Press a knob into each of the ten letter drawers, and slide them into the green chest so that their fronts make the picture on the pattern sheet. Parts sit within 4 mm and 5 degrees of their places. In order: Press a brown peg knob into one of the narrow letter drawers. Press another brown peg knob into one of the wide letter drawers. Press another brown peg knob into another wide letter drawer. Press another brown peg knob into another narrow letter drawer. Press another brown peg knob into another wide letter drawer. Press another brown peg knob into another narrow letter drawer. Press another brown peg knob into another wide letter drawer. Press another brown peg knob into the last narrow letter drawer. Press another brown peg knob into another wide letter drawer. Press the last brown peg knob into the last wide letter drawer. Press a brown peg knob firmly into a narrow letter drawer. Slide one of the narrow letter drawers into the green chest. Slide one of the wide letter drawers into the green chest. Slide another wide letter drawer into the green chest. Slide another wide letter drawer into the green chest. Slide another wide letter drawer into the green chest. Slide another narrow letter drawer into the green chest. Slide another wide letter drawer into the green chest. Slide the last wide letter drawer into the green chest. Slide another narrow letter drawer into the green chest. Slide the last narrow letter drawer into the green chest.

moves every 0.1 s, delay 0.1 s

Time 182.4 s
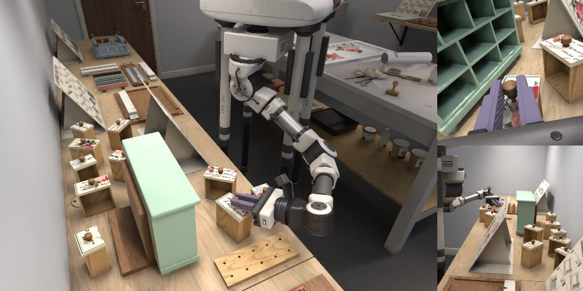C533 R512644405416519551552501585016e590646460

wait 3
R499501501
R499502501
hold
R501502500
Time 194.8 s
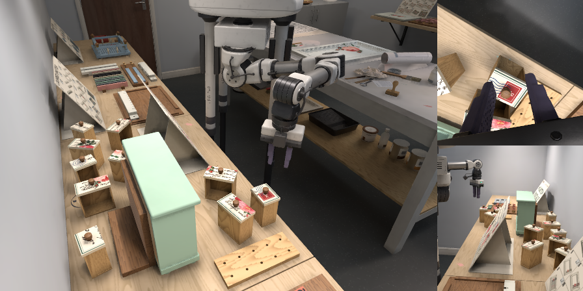C533 R547631427500600502593501463036e599582500

hold
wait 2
R497501498
R495503494
R492506490
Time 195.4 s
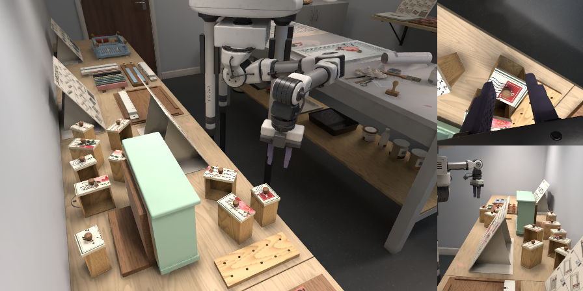C533 R546632427500600502593501463036e599582500

R489508487
R486512485500501500500
R485515485
R487518487
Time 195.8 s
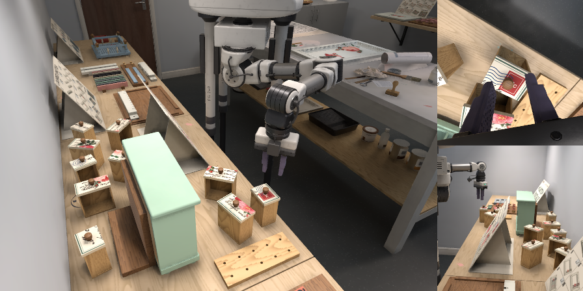C533 R541636422500600502593501462036e596583494

R490518491
R494517495
R497514497
R499509498
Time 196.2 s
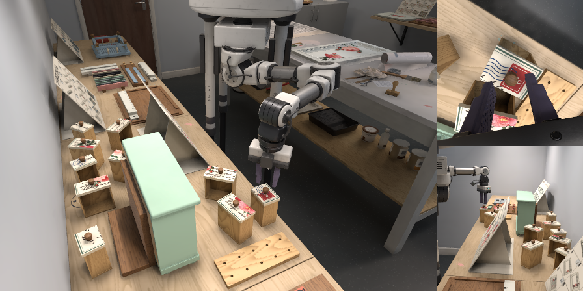C533 R538643418500600502593501462036e593587489

R500505499
hold
R500501500
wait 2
R500502500500500500503
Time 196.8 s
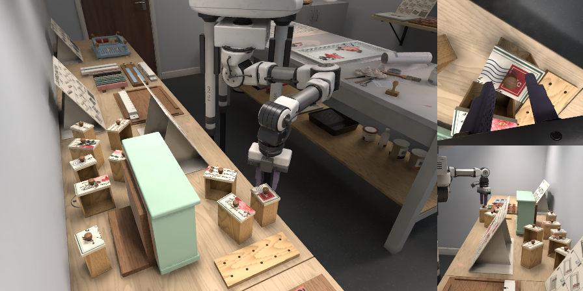C533 R538645418500600502593501462036e593588489

R500504500500500500497
R499507500
R499508500500500500495
R500509499
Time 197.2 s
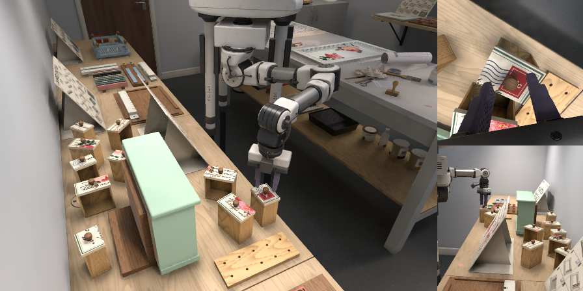C533 R537646418500600502593501462039e593589489

R500509499
R500508500
R499506500
R499504500
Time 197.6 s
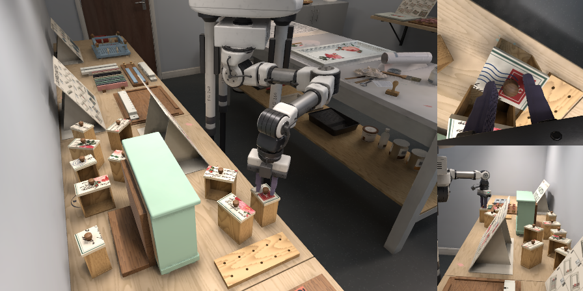C533 R537650418500600502593501462031e593591488

R499502500500500500503
R500501500
R500501500500500500468
hold
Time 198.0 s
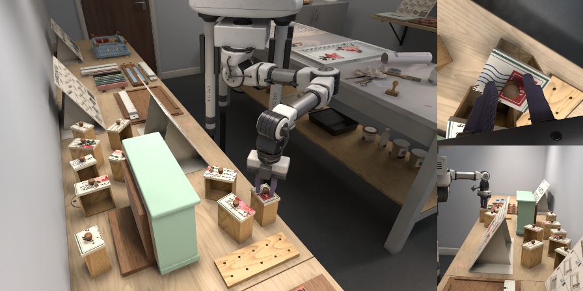C533 R537651418500600502593500462032e593591488

hold
hold
hold
hold
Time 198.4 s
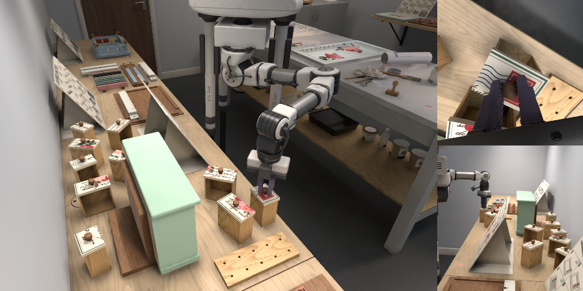C533 R537651418500600502593500462017e593591488

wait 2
R500499500
R500497500
R501492500
R502487500500499500500
R501483500500496500500
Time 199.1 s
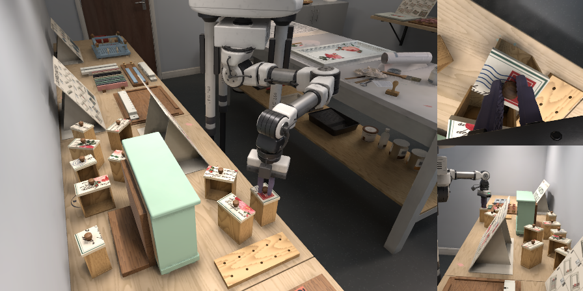C533 R537650418500600502593501462016e593591488

R499483501500493499500
R498484502500491499500
R498486502500489500500
R499485501500486500500
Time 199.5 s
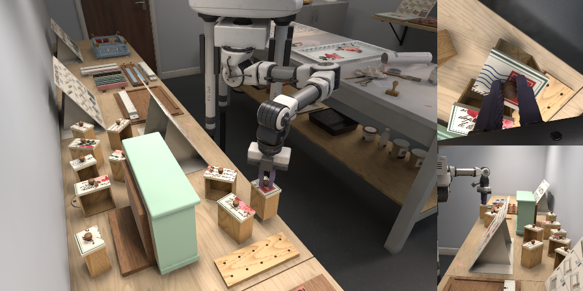C533 R537643418501600502595500470016e592587489

R500483501500484500500
R498481501500483500500
R498479501500482500500
R497479501500481500500
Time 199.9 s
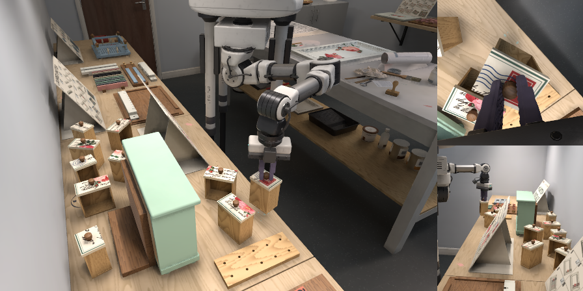C533 R537636419500600502600500492016e592582489

R498479501500481500500
R498479501500481500500
R497479501500481501500
R496481502501481501500
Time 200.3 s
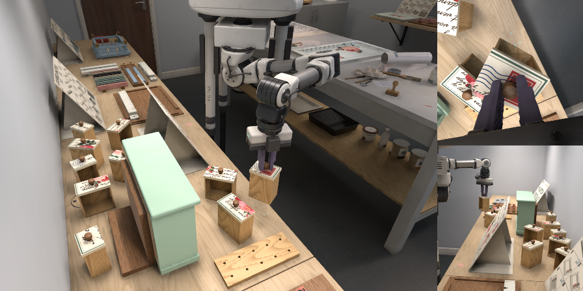C533 R536628419500600502598500519016e590577490

R495483504502481500500
R494485505502481500500
R494487506503481501500
R493491507504482502500
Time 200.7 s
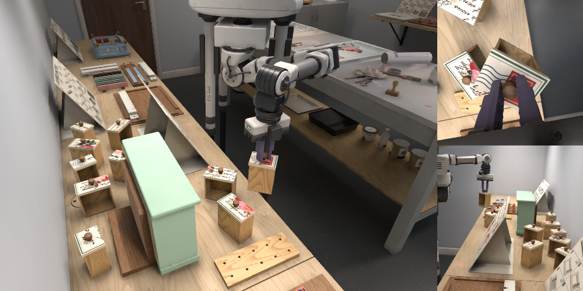C533 R533620420499600503589500545016e588572490

R492494508505482502500
R491496508505482502500
R491496509505482502500
R491497509505482502500
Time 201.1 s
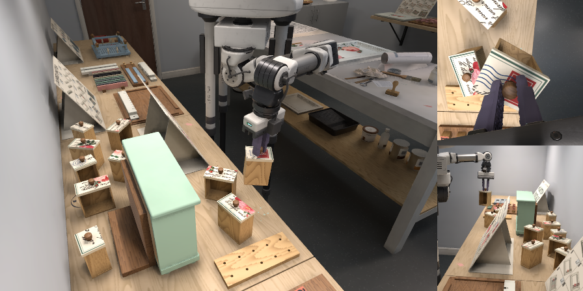C533 R530617423495599509575498566016e587569490

R491497509505482502500
R490496508505482502500
R490495509505482502500
R490495509506482502500
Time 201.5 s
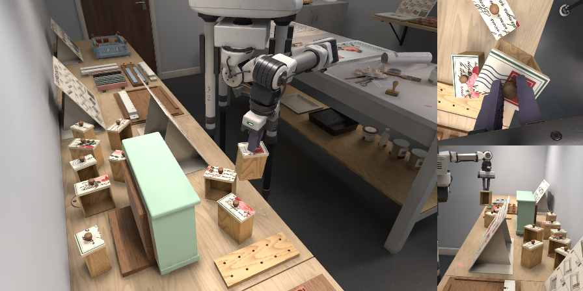C533 R526616427489598514555495583016e587568491

R491496509506482502500e503506500
R491497509505482502500
R491498509505482502500
R490496508505482502500
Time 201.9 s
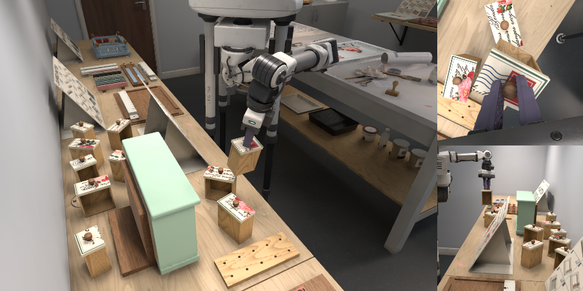C533 R522614431482597518532489594016e587568491

R489495508505482502500e504505501
R489495508505482503500e506511500
R490496508506482504500
R491497509506482505500
